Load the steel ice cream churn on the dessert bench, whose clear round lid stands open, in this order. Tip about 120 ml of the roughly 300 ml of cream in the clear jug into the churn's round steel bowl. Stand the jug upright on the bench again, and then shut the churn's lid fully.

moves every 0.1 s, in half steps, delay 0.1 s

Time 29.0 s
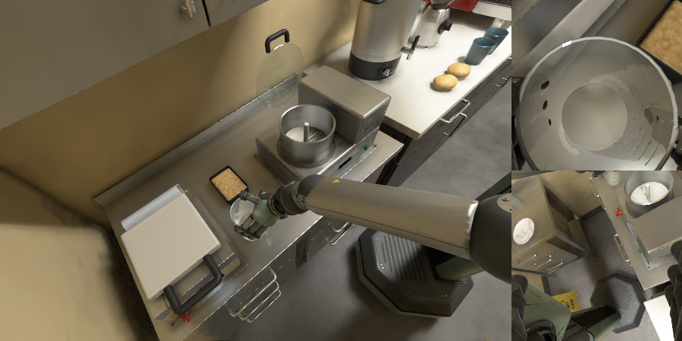C554 R622538413449573454466533588126t500425645i523574647m500574647r477574647e676542493 L472665333439577519530501595090t500554644i523450647m500446647r477448647e564569276

Lt500501500i500499500m500499500r500499500
hold
Lm500499500r500499500
Lt500500501i500499500
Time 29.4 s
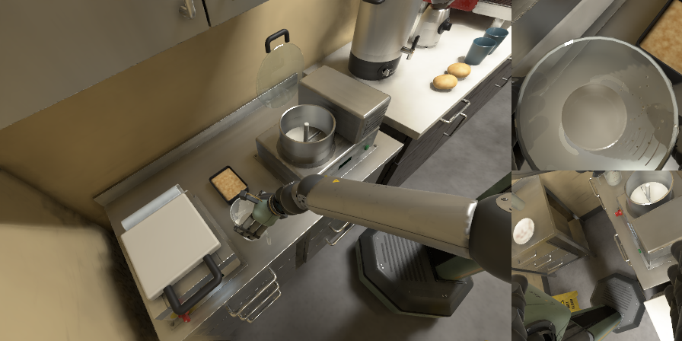C554 R622538413449573453466533588126t500425645i523574647m500574647r477574647e676542493 L472665333439577519530501595094t500556644i523448646m500444646r477447646e564569277

Lt500502500i500497500m500497500r500497500
Lt500506500i500492500m500493500r500493500
Lt500510500i500489500m500491500r500490500
Lt500512500i500488500m500489500r500489500
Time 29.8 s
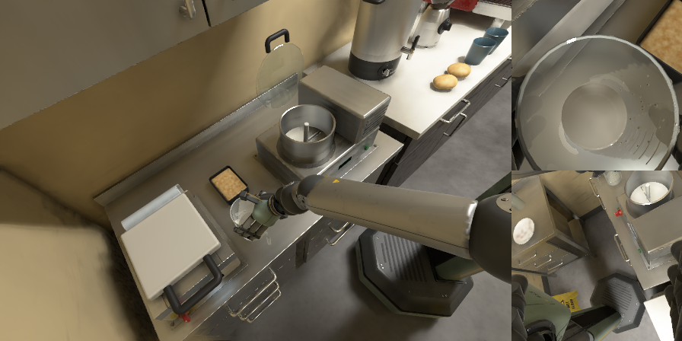C554 R622538413449573453466533588126t500425645i523574647m500574647r477574647e676542493 L472666333439577519530500595102t500559644i523443647m500440646r477442647e564569277

Lt500508501i500490500m500491500r500490500
Lt500506500m500495500r500494500
Lm500499500
Lt500502500
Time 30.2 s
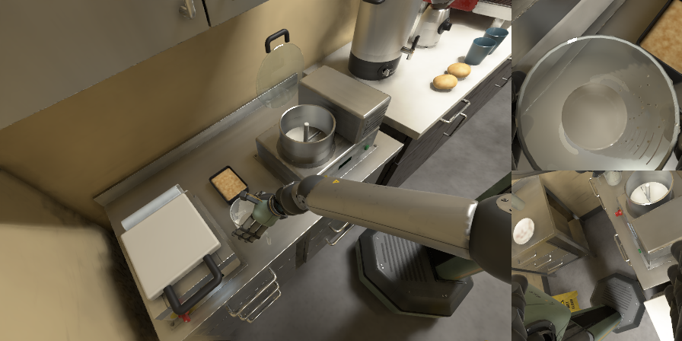C554 R622538413449573454466533588126t500425645i523574647m500574647r477574647e676542493 L472666333439577519530500595121t500569645i523431647m500430646r477431646e564569277

hold
hold
L502496496
L509488495
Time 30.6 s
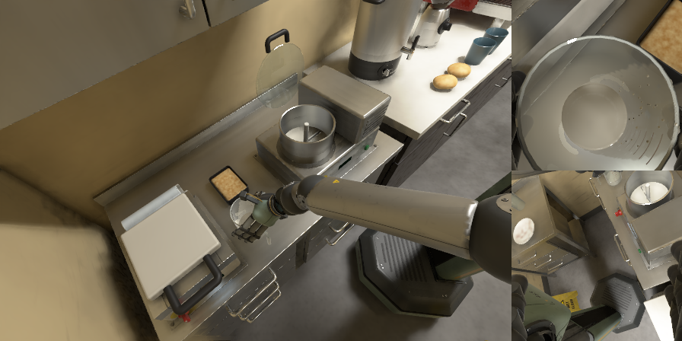C554 R622538413449573454466533588126t500425645i523574647m500574647r477574647e676542493 L472665333439577519530500595123t500571645i523431647m500431646r477431647e564569277

L513476493
L519462492
L525452491e501458472
L534434488
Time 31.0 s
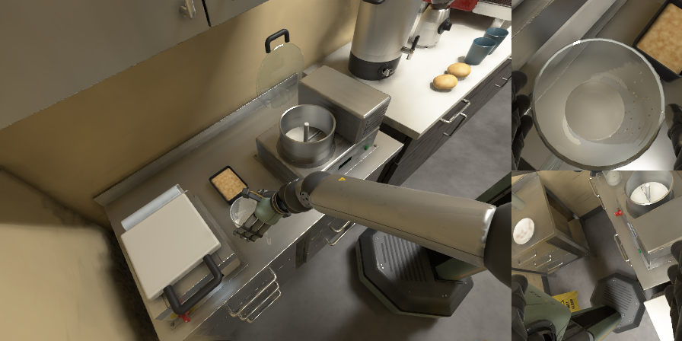C554 R622538413449573453466533588126t500425645i523574647m500574647r477574647e676542493 L474661332439577519530500595123t500571645i523431647m500431646r477431647e564565273

L540422486
L544410487
L546408489502500498500
L544410501506498497500
